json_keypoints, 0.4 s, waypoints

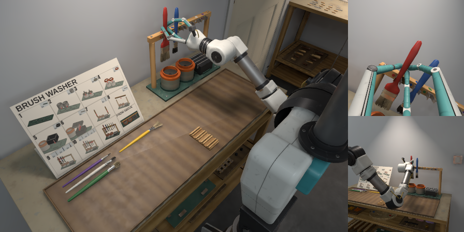R 732 -332 322, 100 6 1, 6 -100 -2, 13, tips 0 -17 199, 7 8 197, -7 8 197. Base. Camera -30 386 851, 49 -50 -72, -70 -71 2
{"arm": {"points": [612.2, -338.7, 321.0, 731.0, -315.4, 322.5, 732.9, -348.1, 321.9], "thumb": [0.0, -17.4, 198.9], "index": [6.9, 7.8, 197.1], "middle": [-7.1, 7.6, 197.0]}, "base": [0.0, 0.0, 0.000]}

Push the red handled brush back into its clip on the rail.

{"arm": {"points": [614.4, -339.0, 319.4, 733.6, -322.0, 320.8, 734.7, -342.0, 320.4], "thumb": [0.0, -6.9, 195.9], "index": [2.7, 1.4, 195.0], "middle": [-2.7, 1.4, 194.9]}, "base": [0.0, -0.1, 0.000]}
